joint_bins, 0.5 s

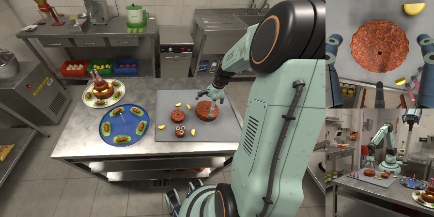R joints 29 21 107 6 45 0, 396 -225 938, 0 0 -100, 84 -54 0, 142, tips 0 -82 146, 71 41 147, -71 41 147. Torso joints 255. Base. Head -20 52. Camera 45 185 1497, 59 -21 -78, -34 -94 0

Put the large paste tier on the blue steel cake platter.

127 138 132 129 114 127 254 128 128 128 128 128 128 128 128 128 128 128 128 128 128 128
